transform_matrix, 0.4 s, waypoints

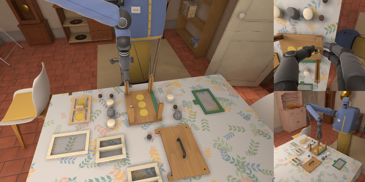R 599 -183 171, -1 0 -100, -100 -1 1, 21, tips 0 -23 176, 15 20 178, -15 20 178. Base. Camera 1288 -224 785, -67 11 -73, 16 99 0
matrix: 0.006 -1.000 -0.005 0.599 -1.000 -0.006 -0.003 -0.183 0.003 0.005 -1.000 0.171; gripper: 0.021; thumb: 0.000 -0.023 0.176; index: 0.015 0.020 0.178; middle: -0.015 0.020 0.178
base: 0.000 0.000 0.000

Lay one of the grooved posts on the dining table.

matrix: 0.007 -1.000 -0.007 0.599 -1.000 -0.006 -0.005 -0.182 0.004 0.007 -1.000 0.337; gripper: 0.006; thumb: 0.000 -0.017 0.174; index: 0.015 0.015 0.176; middle: -0.015 0.013 0.176
